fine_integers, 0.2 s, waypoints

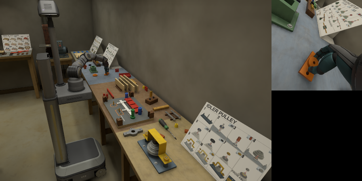R 483 497 23, 0 0 -100, 56 83 0, 32, tips 13 15 105, 18 60 105, 4 59 105. Base. Camera -92 -1558 765, 39 82 -42, 91 -42 2
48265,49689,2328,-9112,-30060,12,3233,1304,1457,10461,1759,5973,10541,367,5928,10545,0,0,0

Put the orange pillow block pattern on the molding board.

48269,49695,2320,-9112,-30059,17,1753,1363,2467,10311,1744,5269,10330,374,5439,10352,8,4,-1
